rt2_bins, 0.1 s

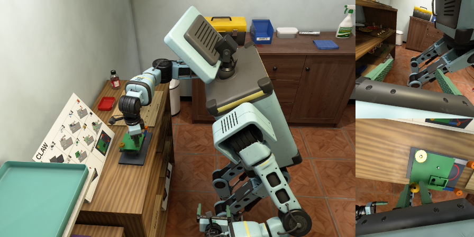R 503 95 973, 0 0 -100, 32 -95 0, 23. L 166 287 753, -8 -96 -27, -100 8 1, 110. Base. Camera 260 990 1839, 5 -77 -63, -100 -2 -4

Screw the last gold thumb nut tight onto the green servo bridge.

0 128 128 126 128 128 128 223 128 128 128 128 128 128 0 128 128 128
